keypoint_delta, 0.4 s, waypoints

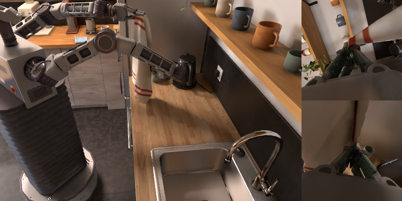R 31 670 1171, -52 39 76, 83 1 56, 2. L -47 340 1195, 98 7 -18, -7 100 1, 2. Camera 898, 1 61 79, 100 -1 0

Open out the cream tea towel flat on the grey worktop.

R500500500504500502496500497 L500500500500495500499504500
